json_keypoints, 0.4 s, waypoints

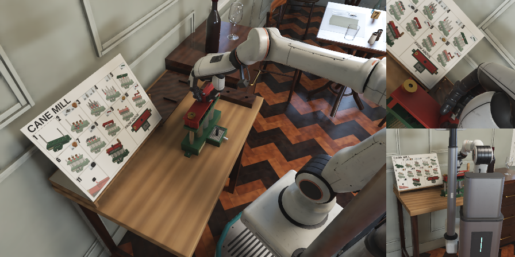R 506 92 198, 17 -5 -98, 85 51 12, 11, tips 21 51 176, 34 82 177, 8 85 177, -14 61 79, -31 59 72. Camera -29 578 792, 53 -43 -73, -63 -78 0
{"arm": {"points": [485.3, 97.3, 316.4, 492.5, 83.9, 196.4, 518.8, 99.8, 200.1], "thumb": [20.6, 50.9, 175.6], "index": [33.8, 81.6, 177.0], "middle": [8.1, 84.8, 177.1], "ring": [-14.1, 60.6, 79.0], "little": [-31.2, 59.4, 71.8]}}

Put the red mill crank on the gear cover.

{"arm": {"points": [484.9, 97.6, 315.9, 492.0, 83.8, 195.9, 518.8, 100.0, 199.7], "thumb": [20.6, 49.9, 175.6], "index": [33.7, 82.7, 177.0], "middle": [8.1, 85.9, 177.1], "ring": [-14.7, 60.3, 79.4], "little": [-30.5, 58.9, 72.6]}}
